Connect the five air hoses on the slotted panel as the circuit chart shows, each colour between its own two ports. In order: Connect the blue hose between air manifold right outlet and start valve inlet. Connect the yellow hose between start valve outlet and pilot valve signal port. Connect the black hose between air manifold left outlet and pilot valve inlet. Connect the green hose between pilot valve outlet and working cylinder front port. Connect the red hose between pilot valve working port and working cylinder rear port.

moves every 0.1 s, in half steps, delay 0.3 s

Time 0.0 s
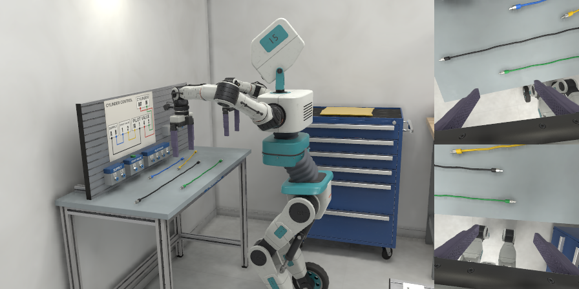C513 R515612808500600500544500590128e555562869 L457612707500600500544500590128e505542650

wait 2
L499502503
L499502510503502501500
L499502514504502502500
L497504520506502503500e503496501
L497506527509504504500e502492503
L497506531510506506500e502492503
L498508538510506506500e501494502
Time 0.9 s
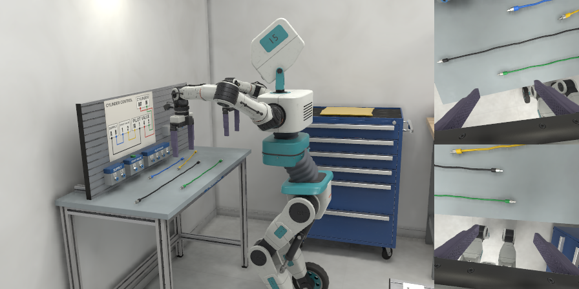C513 R515612808500600500544500590128e555562869 L456612709499600502545499589128e505542650

L500508544513506507500e500494504
L498506549516506507500e503490505
L499506551518506508500e503490505
L502506556518506508500e502490503
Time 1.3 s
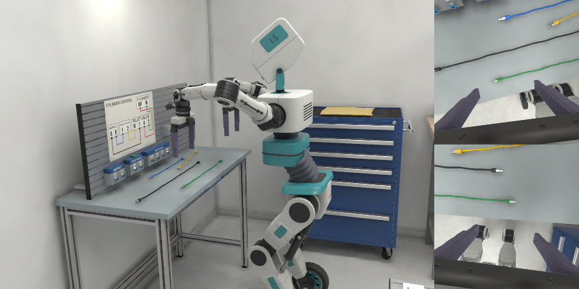C513 R515612808500600500544500590128e555562869 L456614716496600509548494587128e505540651

L502504561521506509500e501490506
L504502564523506508500e502488508
L505498566524506510500e502488508
L503498567525506511500e504488507
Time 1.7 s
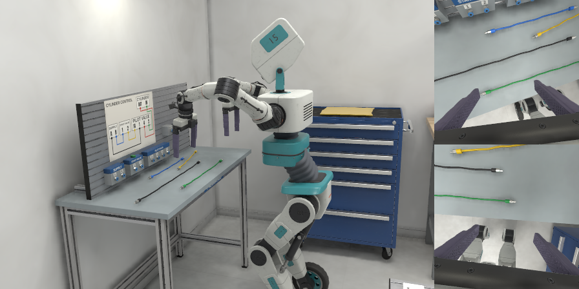C513 R515612808500600500544500590128e555562869 L456615728491597522553486584128e505537652

L503494567527506512500e504488507
L501488564527504512500e506490503
L498480561529502515500e508490502
L489472554531500519500e512492498
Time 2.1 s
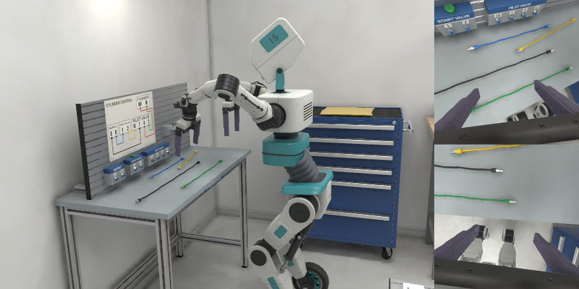C513 R515612808500600500544500590128e555562869 L458616740487592537557477579128e506534655

L478460542534498524500e515496489
L461440529537498532500e521506477
L441412510538500547500e530520460
L430396487537500557500e534540446
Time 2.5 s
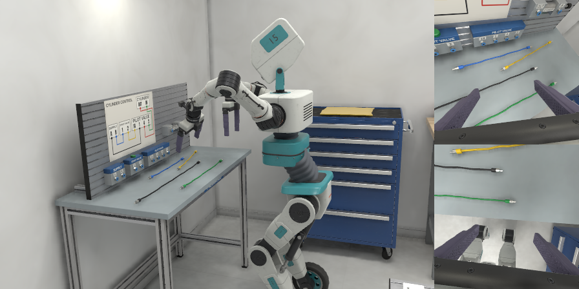C513 R515612808500600500544500590128e555562869 L457611756477578558563466570128e508531656

L438394471533502557500
L450404469524504555500
L462416469519504554500e520558461
L475426475517504550500e515558469
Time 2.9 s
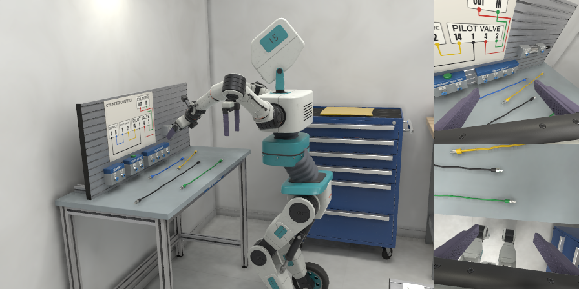C513 R515612808500600500544500590128e555562869 L446594758457547577574470560128e513536647

L489432485514508549500e507572471
L502440495513510552500e496588477
L514448508513514552500e486590487
L528452525511516551500e476590498
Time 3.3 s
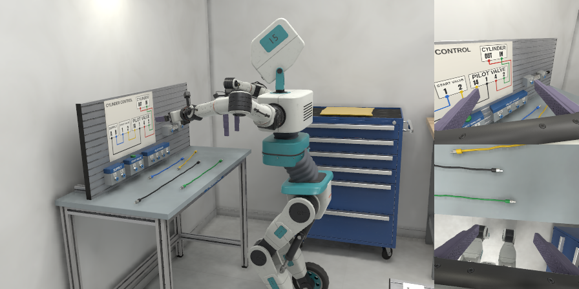C513 R515612808500600500544500590128e555562869 L437574752448513584584492554128e517551637

L542460538508518551500
Re500502500 L556466551507522553500e462578519
L569474562505526554500e457572526
L587476573502530556500e450560538
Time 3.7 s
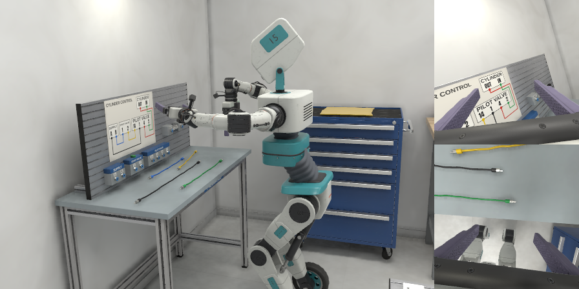C513 R515612808500600500544500590128e555562869 L441562754457485589587521545128e515570634

L605482576502532561500e446548547
L624486577502534568500e444538552
L640494572500538573500e444520552
L648506559498540577500e445500554
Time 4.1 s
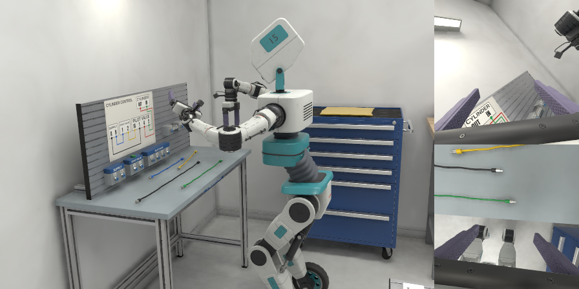C513 R515612808500600500544500590128e555562869 L457556767486468594579554530128e505585640

L649516540499540579500e452488550
L643530520500540581500e458478544
L630544502500542581500e464470539
L615558488500542578500e470462536
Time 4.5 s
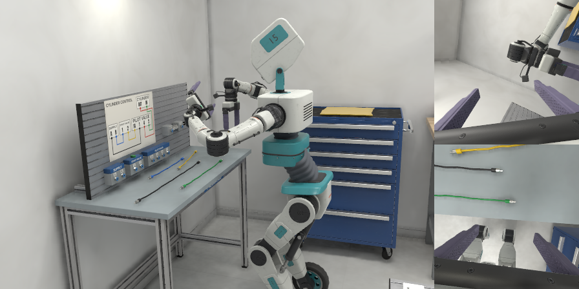C513 R515612808500600500544500590128e555562869 L487555782531471591544589514128e493590653

L596568478498542574500e473454534
L575576469495542572500e476450534
L553582463494542570500e478450533
L532582459492542567500e484448528
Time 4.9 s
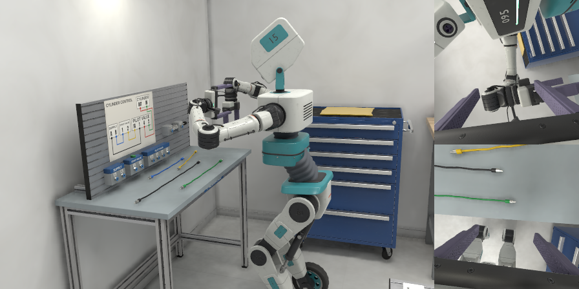C513 R515612808500600500544500590128e555562869 L516564783567500574488599511128e485584662

L509580456488538564500e487446530
L491574455487536562500e491446526
L476566454485534559500e496442525
L463558454483532556500e498446524
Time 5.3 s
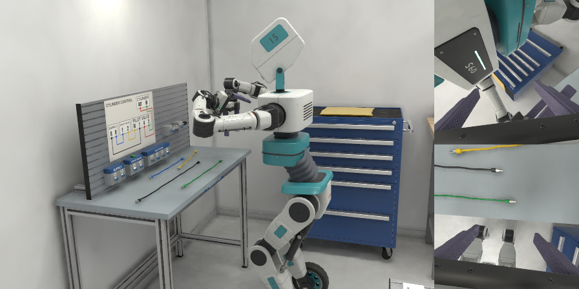C513 R515612808500600500544500590128e555562869 L528580776576537553447583518128e481573669

L450550457481528552500e500448525
L439542461481524548500e503450526
L433534467480522546500e505450525
L427526472481520543500e505452529
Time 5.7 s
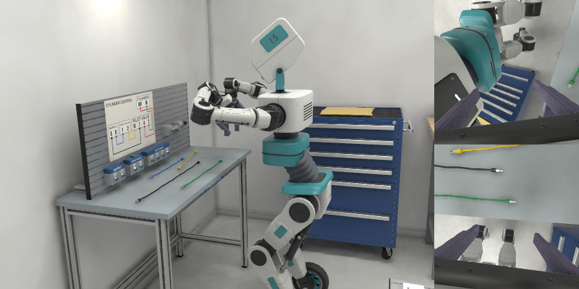C513 R515612808500600500544500590128e555562869 L525595766561574529421554531128e480561674

L424520479480516539500e507454528
L424514483481512536500e507458528
L430510489484508532500e507464528
L438506492485506527500e508468526
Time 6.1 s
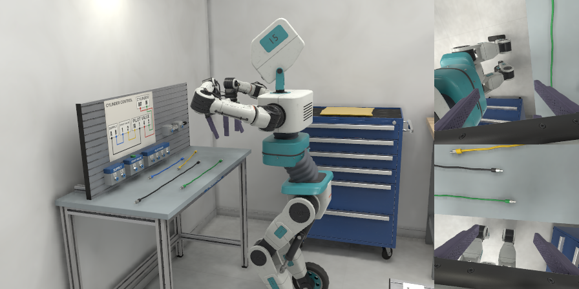C513 R515612808500600500544500590128e555562869 L508605757530595506413525542128e481551679

L445504492488506523500e507472521
L452500493490504519500e505480518
L460500495491502517500e506482515
L469500497493502513500e505486513
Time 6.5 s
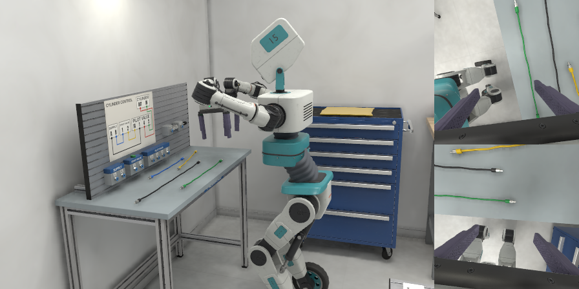C513 R515612808500600500544500590128e555562869 L493607755507600493412509546128e483543685

L478498498495502507500e502490508
L487498498496502505500
L495500498499500503500
hold
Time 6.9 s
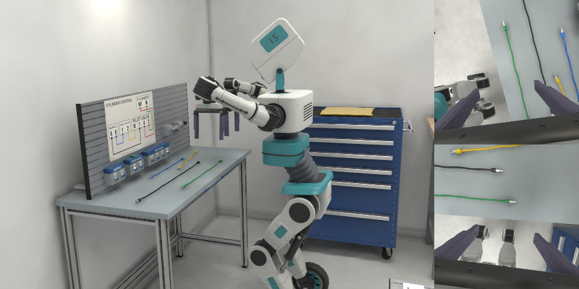C513 R515612808500600500544500590128e555562869 L484607754494599486412501548128e484539688

hold
hold
B500500502
B500500510
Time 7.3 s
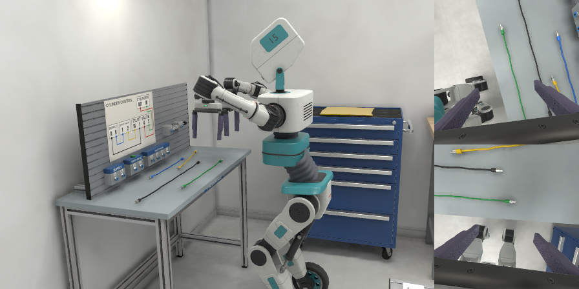C513 R515612808500600500544500590128e555562869 L482607754492599485413500548128e484538689

B500500525
R499500498 B500500540
L501500497 B500500552
R499500498 L501500497 B500500561
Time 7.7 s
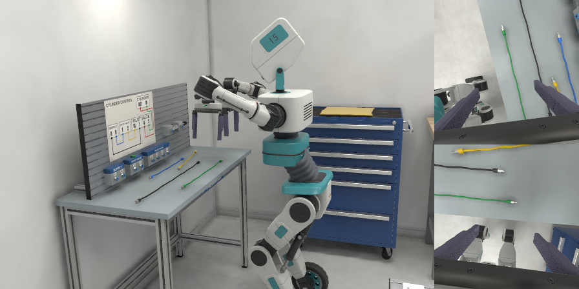C513 R514612806500600500542500591128e554562869 L482607752492599485411500547128e485538688

B500500567
L499500498 B500500569
B500500568
B500500563
